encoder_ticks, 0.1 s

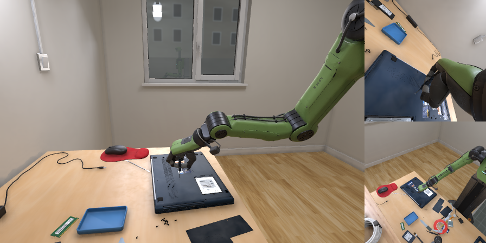R joints -4 30 103 -63 21, 475 -389 827, 3 -29 -96, 97 -24 10, 0, tips 17 37 106, 19 57 108, 6 45 63, -10 43 56. Torso joints 747. Camera 543 244 1181, -11 -96 -27, -99 12 1
2008,2386,3220,1335,2288,0,17,37,106,19,57,108,6,45,63,-10,43,56,747

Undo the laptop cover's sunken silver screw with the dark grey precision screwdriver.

2119,2342,3139,1195,2204,0,20,58,93,23,37,93,7,45,63,-10,43,56,747
